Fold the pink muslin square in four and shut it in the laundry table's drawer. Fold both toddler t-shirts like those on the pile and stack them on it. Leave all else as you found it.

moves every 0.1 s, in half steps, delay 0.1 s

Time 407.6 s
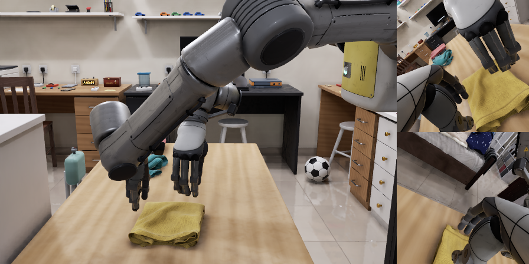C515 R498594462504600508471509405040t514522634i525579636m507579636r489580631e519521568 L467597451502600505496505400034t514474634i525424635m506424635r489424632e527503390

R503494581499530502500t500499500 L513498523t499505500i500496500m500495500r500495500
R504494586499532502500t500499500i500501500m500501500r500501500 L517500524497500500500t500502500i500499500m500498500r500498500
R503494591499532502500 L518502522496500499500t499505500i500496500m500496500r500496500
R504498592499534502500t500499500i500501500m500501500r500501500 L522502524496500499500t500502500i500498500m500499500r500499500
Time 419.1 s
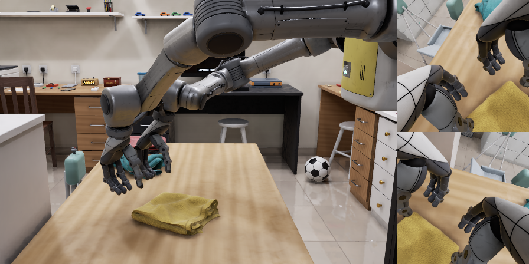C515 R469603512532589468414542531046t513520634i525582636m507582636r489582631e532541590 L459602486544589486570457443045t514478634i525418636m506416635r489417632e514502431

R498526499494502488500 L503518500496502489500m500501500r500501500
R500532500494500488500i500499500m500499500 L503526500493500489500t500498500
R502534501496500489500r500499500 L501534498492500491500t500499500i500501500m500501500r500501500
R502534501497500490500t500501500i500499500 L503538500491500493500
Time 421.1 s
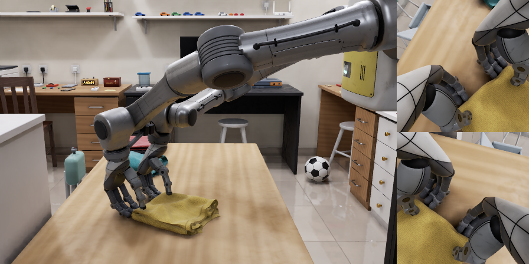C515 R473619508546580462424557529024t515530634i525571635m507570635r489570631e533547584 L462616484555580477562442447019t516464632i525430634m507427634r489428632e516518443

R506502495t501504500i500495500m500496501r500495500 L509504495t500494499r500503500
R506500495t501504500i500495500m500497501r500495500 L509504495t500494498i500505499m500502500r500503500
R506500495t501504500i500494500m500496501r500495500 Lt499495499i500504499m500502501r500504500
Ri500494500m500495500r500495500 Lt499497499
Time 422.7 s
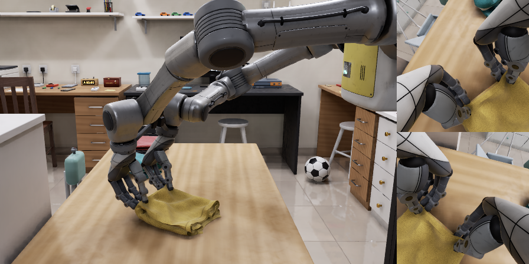C515 R476613507537586465418549532003t516538636i526557636m507558637r489552632e533546587 L465610482549585482566450444004t517457633i524439634m507437634r489440632e515507430

Rt502520493 Lr500501500
Rt502520493 L503498500500500500500
Rt502520493
R503496500t502520493 L504496498
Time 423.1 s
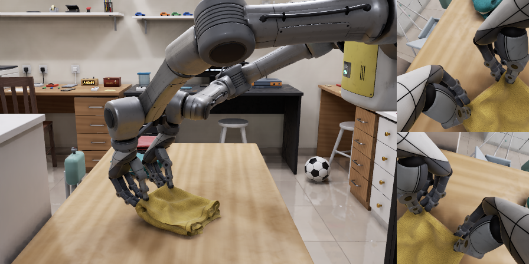C515 R476611507537586466418547532003t516538636i525557637m506559637r489552632e533546587 L465609482548586483566452443003t517457633i524439634m507437634r489441632e515505428

R507486498500500503500t502520493 L505488496502500504500e498492499
R512476494502500507500t502520493 L508478496504500505500e500478490
R515468491503500510500t502520493 L512468494507500508500
R519464489503500510500t502520493 L515462491507500508500
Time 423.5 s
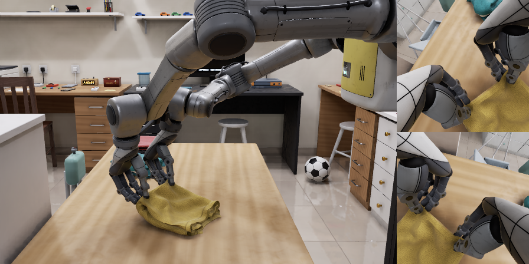C515 R477608506534588466416544532003t516538635i525557637m506558637r489552632e533545588 L466606481546587485567454442003t517457633i524439634m507437634r489441632e515502427

R519462489505500509500t502520493 L517460488508500509500
R517460491505500509500t502520493 L517460488508500509500
R516458489506500512500t502520493e490482500 L517458488508500509500t499499500i500501500
R516458489506500512500t502520493 L517458491508500509500t500497499i500502500m500501500e509462472
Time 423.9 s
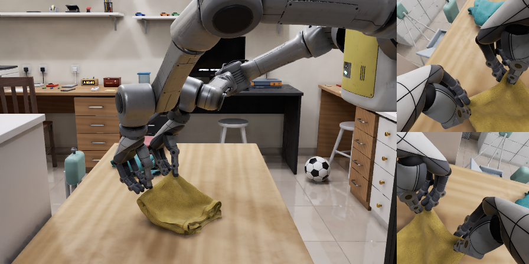C515 R480600504527591469413537534003t516538635i525557637m506559637r489552632e532543589 L469598479540591490570463439003t517457633i524439634m507437634r489441632e516492419

R516458492504500511500t502520493 L519460492508500509500t499503502i501499501m500501501r500504500e510460477
R516460495504500511500t502520493 L518462494508500509500t500501502i501501501m500503501r500506500
R514462498504498511500t502520493 L519464495508498509500i501502501m500503501r500503500
R514462498504496511500t502520493 L519464495508498509500t501496500i500504500m500504500
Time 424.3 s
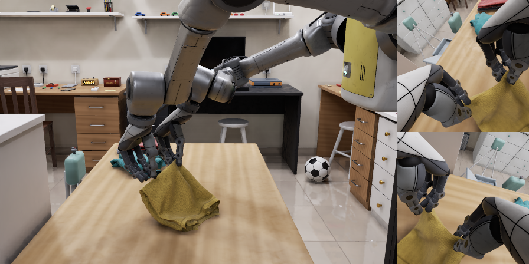C515 R483591503518594472410528535003t516539635i526557637m506559637r489552632e531540589 L472590478533594495573471437003t517458634i525439635m507439635r489445632e519482413

R512462497503496512500t502520493 L519464495508496509500i500505500m500505500
R512462497503494512500t502520493 L521460496508494509500m500505500
R513462500504492511500t502520493 L524462498508492509500t500495499i499503499m500501500
R513462500504492511500t502520493 L524464498510492510500t501489496i498506497m500502498
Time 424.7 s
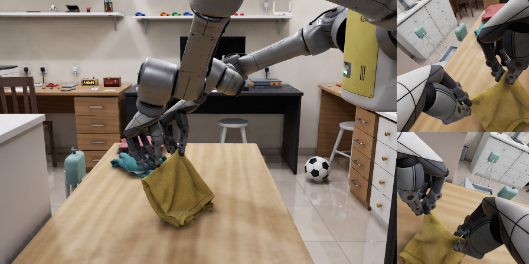C515 R485583502511596475407519532003t516539635i526557637m506559637r489552632e530537590 L475582477526597501577480439000t518456634i525444636m507444635r489445632e523476405

R513464500504492511500t502520493 L522466494508492509500t502485495i498508497m499503498
R511468499503492512500t502520493e494478505 L519468495508492509500t501486495
R510470500504492511500t502520493e494480505 L518470496508492509500t501487495
R509474502504492508500t502520493 L517474498508492506500t501488495m500502499
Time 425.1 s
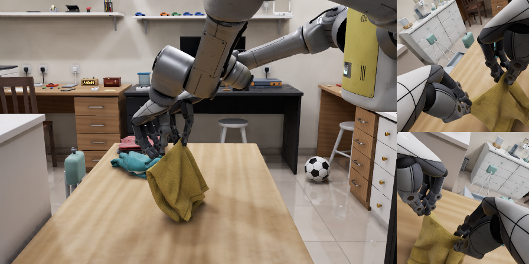C515 R486576502503598478404509527003t517539635i526557637m506559637r489552632e529534591 L479575476518598509581490443000t518452634i525443636m506445634r489445632e528479392

R507476501502494507500t502520493 L514478498506494505500t501488495
R507482501501496506500t502520494 L510482500505496504500t501488495i498509496
R506488502500496503500t502520494 L507490501t501488495
Rt502520493 Lt501488495
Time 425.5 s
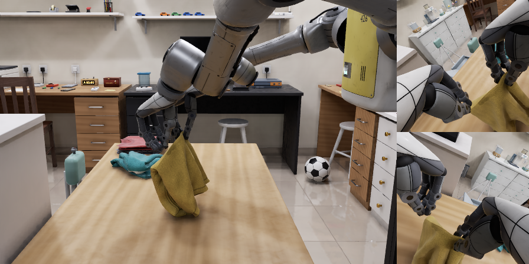C515 R487572502500598480403504523003t517539635i526557637m506559637r489552632e528531592 L481571476514598513584495446000t518452633i525443636m506445634r489445632e531482386

R502498501t502520493 Lt501488496
Rt502519493 Lt501488496
Rt502519493 Lt501488496
Rt502519493 Lt501488495
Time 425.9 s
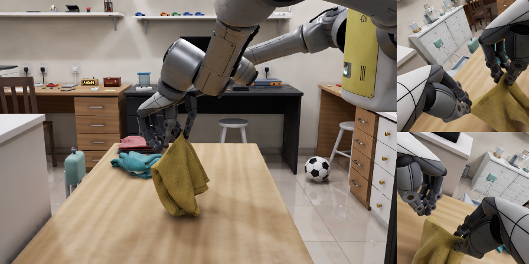C515 R487572502500598480403505522003t517539635i526557637m506559637r489552632e528531592 L481571476514598513584495446000t518452634i525443636m506445634r489445632e532482385

Rt502519494 L503500502t501488495m500502499
Rt502519494 Lt501488495
Rt502519494 Lt501488495
Rt502520493 Lt501488495
Rt502520493 Lt501488495
Rt502520493 Lt501488496
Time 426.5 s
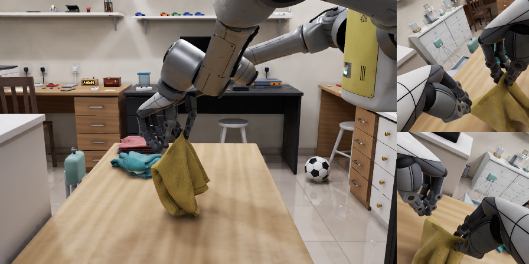C515 R487572502500598480403505522003t517539635i526557637m506559637r489552632e528531592 L481571476515598513584495446000t518452634i526443636m506445634r489445632e531482385

Rt502519493 Lt501488496
Rt502519493 L502500501501502498500t501490496i498508497m500501499r500499500
Rt502519494 L500502500505504496500t500498498i499502498m500498500r499496500
Rt502520494 L497502500509506495500t499504500i499500500m500497501
Rt502520494 L494502498512506491500t498510501i500495500m500493501r500493500
Rt502520493 L491502498513508490500t499506501i500498500m500496501r500497500
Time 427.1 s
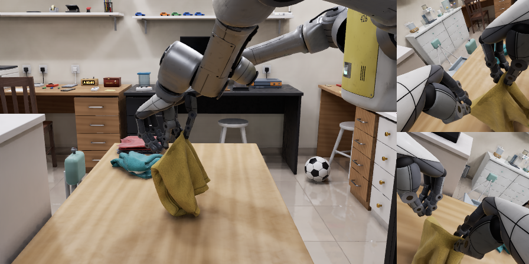C515 R487572502500598480403505522003t517539635i526557637m506559637r489552632e528531592 L480572476517597516582495443000t518453633i525442635m506443634r488442632e531482385

Rt502519493 L490504500516508489500t499507501i500495500m500495501r500495500e485460539
Rt502519493 L492506504517508488500t500502500i500498500m500499500r500499500e476432573
Rt502519493 L490506503517510488500t499505500i500495500m500495500r500496500e469408618
Rt502519494 L484502498516508489500t500502500i500498500m500498500r500498500e470424626
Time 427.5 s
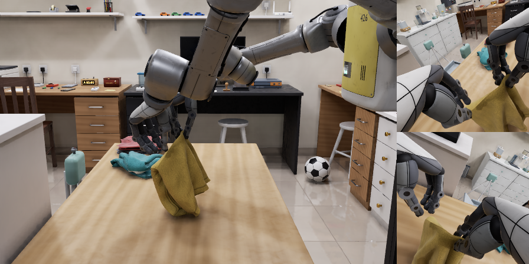C515 R487572502500598480403505522003t517539635i526557637m506559637r489552632e529531592 L479573477527593526578495438008t517461635i525438635m506437636r488437632e529473393

Rt502519494 L485500496515508491500t499505500i500495500m500495500r500495500e476470590
Rt502519494 L492504497516510489500t500502500i500498500m500499500r500498500e480512545
Rt502520493 L495508496514508488500t499505500i500495500m500496500r500496500e482534516
Rt502520493 L494510498513508490500t500501500i500498500m500498500r500499500e484544505
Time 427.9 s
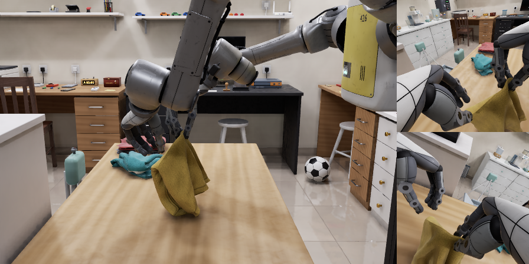C515 R487572503500598480403505522003t517539635i525557637m506559637r489552632e528531592 L475574477535587535573497432016t516466635i525433635m506433635r488433632e524465410

Rt502520493 L494510501512506491500t499504500i500496500m500495500r500496500e486544502
Rt502519493 L499512502509504495500t500501500i500499500m500498500r500498500e488538503
Rt502519493 L500510503505504496500t499505500i500496500m500496500r500495500e490534500
Rt502519494 L503514502504502498500t500502500i500498500m500499500r500498500e492532497
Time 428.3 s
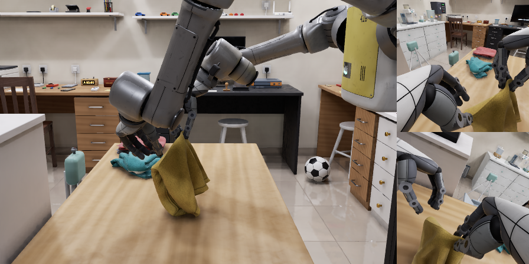C515 R487572502500598480403505522003t517539635i526557637m506559637r489552632e528531592 L474576476543581540570498429023t515469635i525430635m506429635r488429632e522472410

Rt502519494 L506518505t499505500i500495500m500496500r500495500e495530494
Rt502520494 L513524513t500501500i500499500m500499500r500499500e496534489
Rt502520493 L519528518t499504500i500496500m500495500r500496500e496544482
Rt502520493 L522532520t500501500i500499500m500498500r500499500e498548480
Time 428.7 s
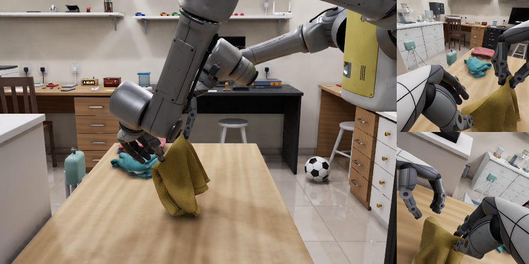C515 R487572502500598480403505522003t517539635i526557637m506559637r489552632e529531592 L475580478544580541569499428031t515473635i525426635m506426635r488425632e521478408

Rt502519493 L524534518t499505500i500495500m500495500r500496500e499552479
Rt502519493 L521528516500500500500t500501500i500499500m500499500r500499500e499544484
Rt502519493 L514520511t499504500i500496500m500496500r500496500
Rt502519494 L509512507t499506500i500494500m500494500r500494500
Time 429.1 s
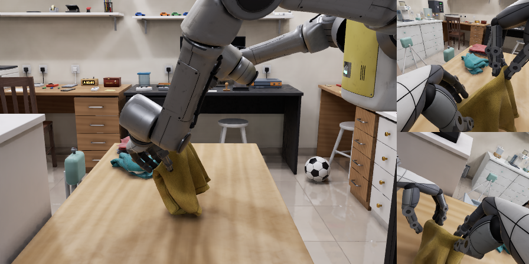C515 R487572502500598480403505522003t517539635i526557637m506559637r489552632e529531592 L479587482544580540569498428038t514476635i525422635m506422635r488422632e521487403

Rt502519494 Lt498510500i500490500m500491500r500490500
Rt502519494 Lt498511499i500489500m500490500r500489500
Rt502520493 Lt499509499i500492500m500492500
Rt502520493 Lt500499500i500502500m500501500r500502499
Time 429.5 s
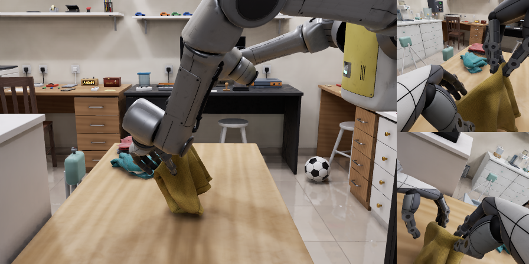C515 R487572502500598480403505522003t517539635i525557637m506559637r489552632e529531592 L480589483544580541569499428056t513485634i525413635m506413636r488412632e521489402

Rt502520493 Lt500497500i500503500m500502500r500503499
Rt502519494 Lt501494500m500504500r500503500
Rt502519494 Lt501495500i500504500m500505500r500504500
Rt502519494 Lt500498500i500502500m500501500r500506500
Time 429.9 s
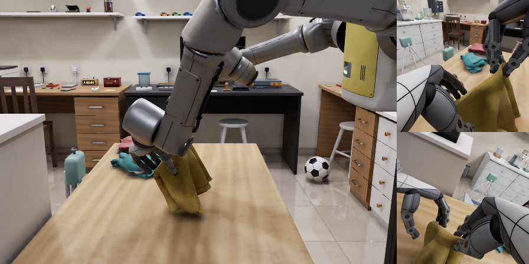C515 R487572502500598480403505522003t517539635i526557637m506559637r489552632e529531592 L480589483544580541569499428056t513485634i525413635m506413636r488413631e521489402

Rt502520493 Lt500494499i499505499m500502499r500506500
Rt502520493 Lt500499500i500502500m500502500r500501500
Rt502520493 Lt500497500i500502500m500502500r500502500
Rt502519493 Lt500493499i500505500m500504500r500504500
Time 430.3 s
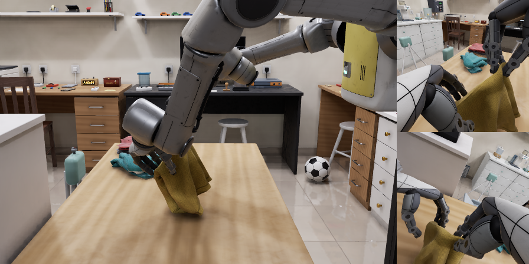C515 R487572502500598480403505522003t517539635i526557637m506559637r489552632e529531592 L480589483544580541569499428047t514480634i525417635m506417635r488418631e521489402

Rt502519493 Lt500499500i500501500m500501500r501500500
Rt502519494 Lt500496500i500503500m500502500r500502500
Rt502519494 Lt500502501i500501500
Rt502520494 Li500500501r500503500
Rt502520493 Lt500495500i500503500m500502500r500505500
Rt502520493 Lt500499500i500501500m500501500r500500501
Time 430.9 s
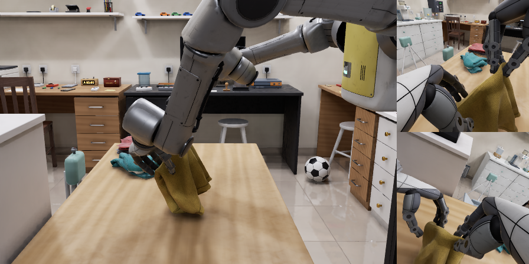C515 R487572502500598480403505522003t517539635i526557637m506559637r489552632e529531592 L480589483544580541569499428041t514477634i525421635m506420635r489422631e521489402

Rt502519493 Lt500498500i500503500r500501500
Rt502519493 Lt500494499i500505499m500502500r500503500
Rt502519493 Lt500497500i500503500m500503500r500503500
Rt502519494 Li500503500m500505500r500502500
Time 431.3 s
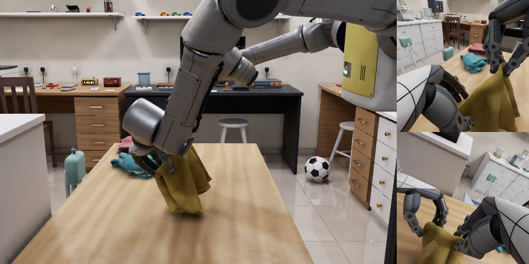C515 R487572502500598480403505522003t517539635i525557637m506559637r489552632e529531592 L480589483544580541569499428032t515472634i525425635m506422635r489425631e521489402

Rt502519494 Lm500505500
Rt502520494 Lt500496499i500503499m500501499r500504500
Rt502520493 Lt501489497i499506498m500501499
Rt502520493 Lt501485496i499508498m500502499r500504500
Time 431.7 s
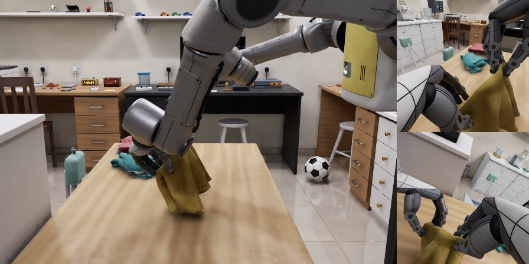C515 R487572502500598480403505522003t517539635i526557637m506559637r489552632e529531592 L480589483544580541569499428027t515470634i525428635m506426635r489428632e521489402

Rt502519493 Lt501489497
Rt502519493 Lt500494499
Rt502519493 Lt499497500i500502500m500502500r500501500
Rt502519494 Lt499497500m500502500r500502500
Rt502519494 Lt499497500i500502500m500503500
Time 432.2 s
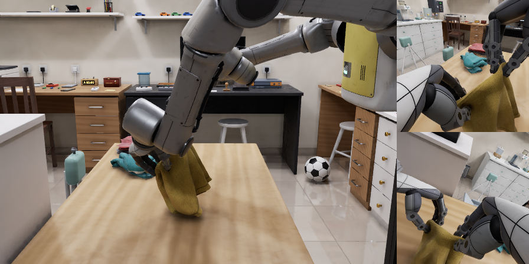C515 R487572502500598480403505522003t517539635i525557637m506559637r489552632e529531592 L480589483544580541569499428009t518457631i524435634m506429634r489431632e521489402

Rt502520494 Lt499497499i500503500r500503500
Rt502520493 Lt499496499m500503500
Rt502520493 Lt499496499i500504499r500503500
Rt502519493 Lt499496499m500503500
Rt502519493 L503498500t499496499i500504499r500502500
Rt502519493 L503494500498498503500t499495498
Rt502519494 L504490498495496504500t500495498i499504499m500502499r500502500
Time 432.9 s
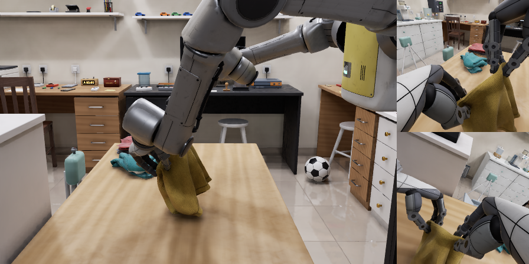C515 R487572502500598480403505522003t517539635i526557637m506559637r489552632e529531592 L480589482544580541569499428005t518456632i524437634m506433635r489436632e521489402

Rt502519494 L505484496494496505500t500495498i499505499
Rt502520494 L505480496489494507500t500495499
Rt502520493 L505478494488492509500t500495499
Rt502520493 L505474494485492509500t500494499m500502500
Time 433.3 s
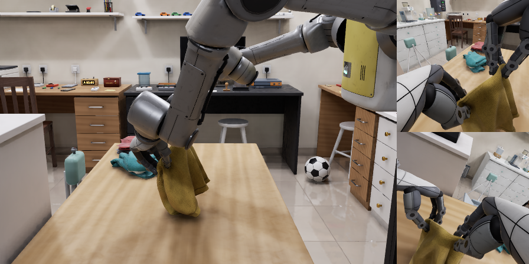C515 R487572502500598480403505522003t517539635i526557637m506559637r489552632e529531592 L480587482540584538572497430004t518456632i524438634m506434634r489437632e523486399

Rt502519493 L505472494484492511500t500493498m500503500r500501500
Rt502519493 L506472495483490512500t500493498i500505499
Rt502519493 L508472493483490512500t500493497i499506498m500503499r500502500
Rt502519494 L506472495484490511500t500493497i499507498m500503499
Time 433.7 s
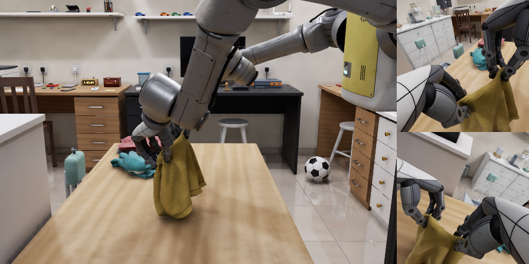C515 R487572502500598480403505522003t517539635i525557637m506559637r489552632e529531592 L480582480531590530577496436003t518455632i524437635m506434635r489438632e526482394

Rt502520494 L505474496484490511500t500492497r500502500
Rt502520494 L505476496486492512500t500492498m500503499
Rt502520493 L506476495487494510500t500492498
Rt502519493 L505480496489494507500t500492497
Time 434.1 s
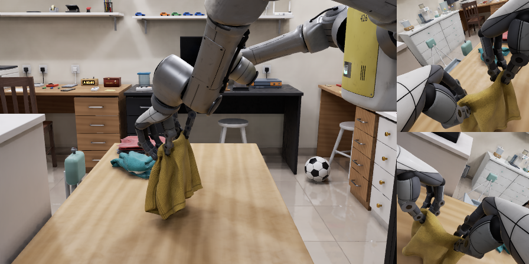C515 R487572502500598480403505522003t517539635i526557637m506559637r489552632e529531592 L481576478521595522581495442003t518456632i524438635m506435635r489440632e529479390

Rt502519493 L504484498491494505500t500491497i499507498m500503499
Rt502519493 L504490501t500491497
Rt502519494 Lt500492497
Rt502519494 L503496500499500502500t500491497i499508497m500504499r500501500
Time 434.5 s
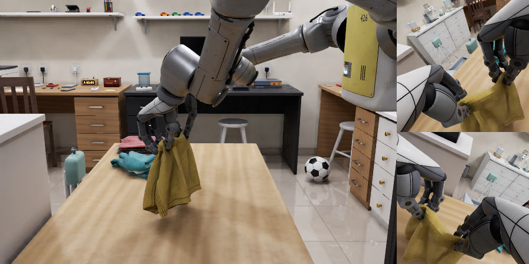C515 R487572502500598480403505522003t517539635i525557637m506559637r489552632e529531592 L481573477516597516584495446003t518455633i524438635m506435635r489440632e530477390

Rt502520494 Lt500491497
Rt502520493 Lt500491497
Rt502520493 Lt500490497r500501499
Rt502519493 Lt500490497
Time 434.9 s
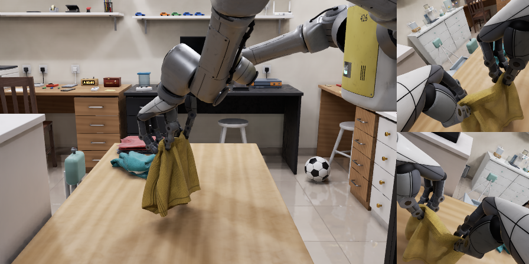C515 R487572502500598480403505522003t517539635i526557637m506559637r489552632e529531592 L481573477516597516584495446003t518456633i524438635m506436635r489441632e530477390

Rt502519493 Lt500490496
Rt502519493 Lt501490496i499508497r500501500
Rt502519494 Lt501490496
Rt502519494 Lt501490496
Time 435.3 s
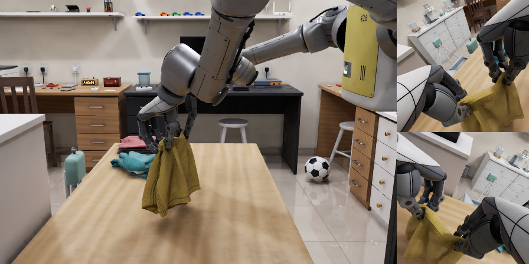C515 R487572502500598480403505522003t517539635i525557637m506559637r489552632e529531592 L481573477516597516584495446002t518455633i524438635m506436635r489442631e530477390

Rt502520494 Lt501490496
Rt502520493 Lt501490496
Rt502520493 Lt501490497m500504499
R502498501t502519493 Lt501490497
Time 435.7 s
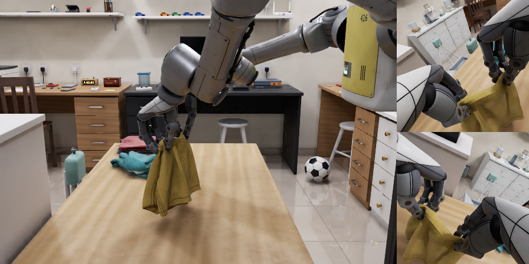C515 R487572502500598480403505522003t517539635i526557637m506559637r489552632e529531592 L481573477516597516584495446002t518456633i525438635m506436635r489442631e530477390

R500496503500498503500t502519493 L503496502500496500500t501490496
R498492506500496503500t502519493 L502494504500492500500t501490496
R495490509500494503500t502519494 L504492505500492503500t501490496i499509497
R496490512500492503500t502519494 L504490505500490503500t501490496
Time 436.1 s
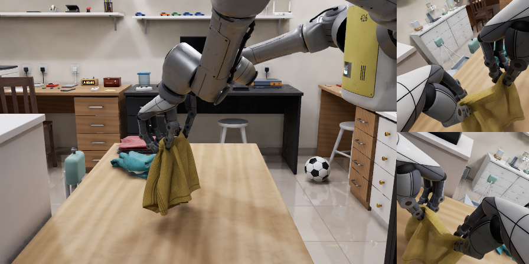C515 R487571503499598480402503521003t517539635i525557637m506559637r489552632e529530593 L481572478515597516586495449002t518456633i525438635m507436635r489442631e530477389

R497490510499490504500t502519494 L505488506500488503500t501490496
R494488511499490504500t502520493 L507488508500488503500t501490496
R494486511499490502500t502520493 L505488506500486503500t501489496
R493486512499490502500t502519493 L504486505501486506500t501489496
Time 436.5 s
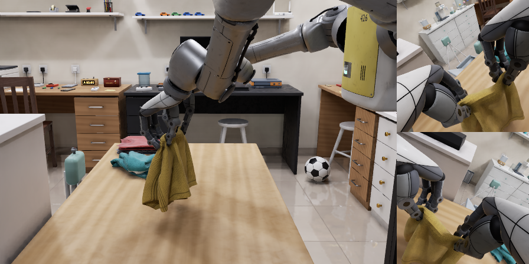C515 R485569505498598480401501514003t517539635i525557637m506559637r489552632e530529597 L482570479512598518590497456002t518456633i525439635m507436635r489442631e530479388

R493486512499488504500t502519494 L505486506501486506500t501489496
R493486512499488504500t502519494 L505486506502486504500t501489496
R493486512499488504500t502519494 L504486508500484503500t501489496
R491486511499488504500t502519493 L504484508500484503500t501489496
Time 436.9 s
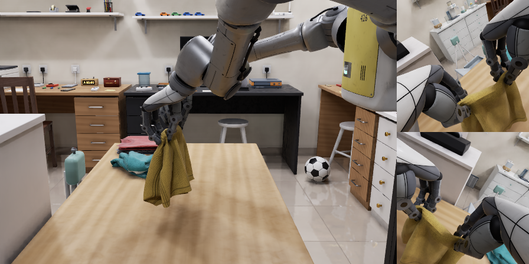C515 R483566507498598479400499505003t517539635i525557637m506559637r489552632e531526601 L482568480507598520594501466002t518456633i525439635m507436635r489442631e530481387

R491486511499490504500t502519493 L504486508499486504500t501489496
R493486512499490504500t502519493 L504486508501488506500t501489496
R493488512499490504500t502519494 L505488506502488504500t501490496
R493488512500490503500t502519494 L506488505500488503500t501490496
